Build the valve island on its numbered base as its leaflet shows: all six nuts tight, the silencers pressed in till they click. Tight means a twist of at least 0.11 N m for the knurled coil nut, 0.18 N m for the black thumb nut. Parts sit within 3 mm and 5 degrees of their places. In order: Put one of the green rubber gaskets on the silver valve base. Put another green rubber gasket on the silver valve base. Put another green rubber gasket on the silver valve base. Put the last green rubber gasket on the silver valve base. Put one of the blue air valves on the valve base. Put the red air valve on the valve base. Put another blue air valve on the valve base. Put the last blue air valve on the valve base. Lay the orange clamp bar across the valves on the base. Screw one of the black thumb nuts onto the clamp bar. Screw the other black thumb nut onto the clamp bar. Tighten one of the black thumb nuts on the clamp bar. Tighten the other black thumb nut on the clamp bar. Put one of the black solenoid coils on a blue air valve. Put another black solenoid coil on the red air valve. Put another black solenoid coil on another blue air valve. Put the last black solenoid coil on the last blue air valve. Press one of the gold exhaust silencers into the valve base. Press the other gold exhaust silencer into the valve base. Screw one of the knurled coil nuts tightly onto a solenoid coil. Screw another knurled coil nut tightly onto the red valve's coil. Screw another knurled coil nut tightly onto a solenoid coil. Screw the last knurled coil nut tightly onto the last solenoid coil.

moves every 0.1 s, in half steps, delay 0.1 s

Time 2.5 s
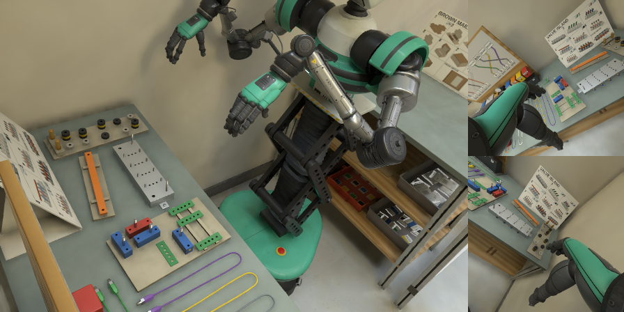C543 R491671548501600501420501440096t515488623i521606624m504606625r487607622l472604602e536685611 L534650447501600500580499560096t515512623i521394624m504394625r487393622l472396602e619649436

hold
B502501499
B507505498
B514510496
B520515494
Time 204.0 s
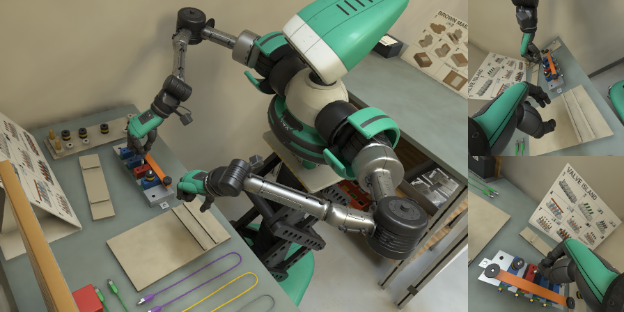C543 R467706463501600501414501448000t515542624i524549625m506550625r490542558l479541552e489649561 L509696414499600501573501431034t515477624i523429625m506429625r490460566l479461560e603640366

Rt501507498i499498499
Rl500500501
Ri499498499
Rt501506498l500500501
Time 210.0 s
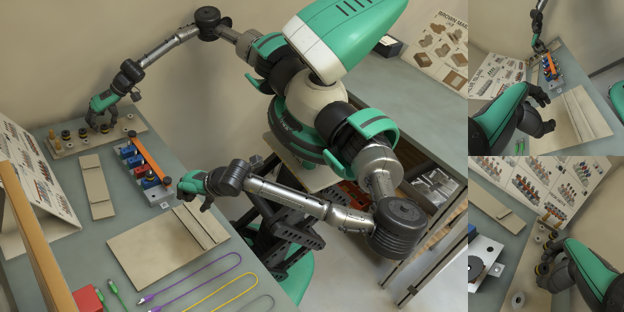C543 R427728512501600501411501455025t515526625i523566626m506567626r490540566l479539560e503656584 L509696414499600501573501431034t515477624i523429625m506429625r490460566l479461560e603640366

Rt500505500i500493500m500494500
Rt500505500i500493500m500494500
Rt500501499i500496499m500499499
Rt500505498i500497498m500498498l500500499
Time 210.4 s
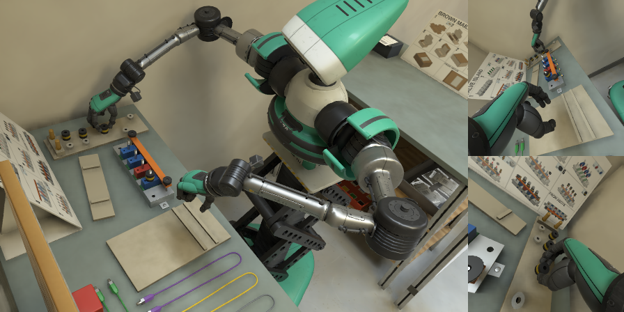C543 R427728512501600501411501455019t515528625i524561627m506563626r490540566l479539560e503656584 L509696414499600501573501431034t515477624i523429625m506429625r490460566l479461560e603640366

Rt501511497i499496498m500497498r500500497l500500497
Rt502514497i499495498m500495498
Rt502512497i499494498r500500497
Rm499494498r500500497l501500498
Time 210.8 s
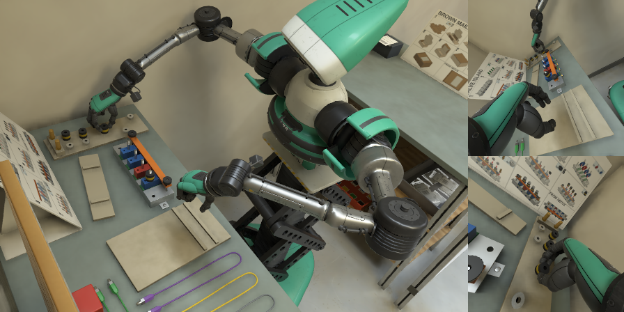C543 R427728512501600501411501455018t515529624i524561626m507563625r490540563l479540557e503656584 L509696414499600501573501431034t515477624i523429625m506429625r490460566l479461560e603640366

Rt501511497i499493498l501500498
Rr500500497l501500498
Rr500500497l500500498
hold
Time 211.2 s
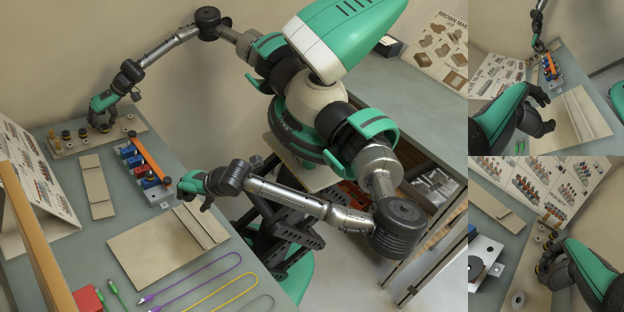C543 R427728512501600501411501455018t515529624i524561626m506563625r490540560l479540555e503656584 L509696414499600501573501431034t515477624i523429625m506429625r490460566l479461560e603640366

R500492500m500495498r500501497l500500498
R501482499
R500464500
R501444501r499501499l500501499
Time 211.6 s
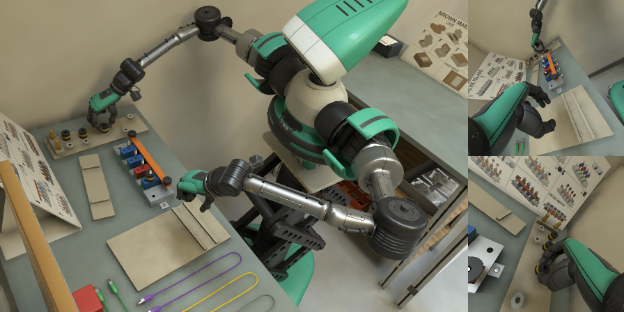C543 R427726512501600501411501455018t515529624i524561626m506563625r491540557l479540553e504655584 L509696414499600501573501431034t515477624i523429625m506429625r490460566l479461560e603640366

R501430499
R503426497
R515434481r500502499l500501499
R538450458500498500500
